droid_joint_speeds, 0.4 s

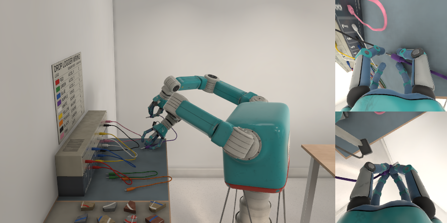R joints 104 45 -73 90 -105 81 -69, 604 -109 129, 53 2 -85, 63 -68 38, 6, tips 0 -14 121, 5 0 117, 0 5 118, -14 0 122. L joints 118 10 -108 72 -97 95 -2, 552 54 23, 48 60 -64, 27 -80 -54, 38, tips 0 25 122, 27 0 123, 0 -27 123, -25 0 122. Torso joints 281. Base. Camera -112 1371 650, 37 -88 -29, -92 -39 2

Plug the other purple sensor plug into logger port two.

[0.00, 0.00, 0.00, -0.01, 0.00, 0.00, 0.00, 1.00, 0.000, 0.000, 0.000, 0.000, 0.000, 0.000, 0.000, 0.000, 0.000, 0.000, 0.000, 0.000, -0.03, -0.02, -0.01, -0.02, -0.01, -0.01, 0.01, 0.91, 0.000, -0.042, -0.001, -0.039, 0.000, 0.001, 0.000, 0.042, 0.001, 0.039, 0.000, 0.000, 0.000, 0.000, 0.000, 0.000]
